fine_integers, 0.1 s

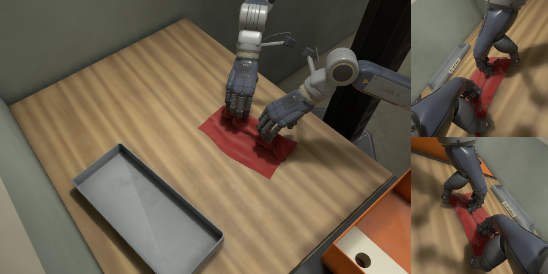R 488 -41 860, 0 0 -100, 78 62 0, 57, tips 15 11 124, 21 83 126, 4 83 126, -13 84 121, -28 86 109. L 477 73 861, -1 0 -100, -90 43 1, 58, tips 15 -11 125, 21 -83 125, 4 -84 126, -13 -84 122, -28 -86 109. Base. Camera 927 405 1574, -32 -49 -81, -80 60 -5
48792,-4133,86023,-13620,-28294,44,5709,1464,1072,12429,2090,8275,12565,430,8288,12577,-1258,8391,12138,-2792,8565,10920,47654,7314,86086,16783,-26467,-48,5758,1492,-1078,12463,2121,-8307,12535,368,-8366,12568,-1254,-8360,12163,-2769,-8606,10938,0,0,0

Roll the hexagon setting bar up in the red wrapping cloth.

49618,-3922,85798,-13632,-28289,27,5751,1463,1009,12506,2086,8295,12565,433,8308,12580,-1254,8411,12139,-2781,8563,10921,48489,7490,85816,16786,-26477,-41,5762,1497,-1047,12463,2117,-8327,12535,369,-8386,12571,-1250,-8380,12165,-2758,-8604,10939,3,1,0
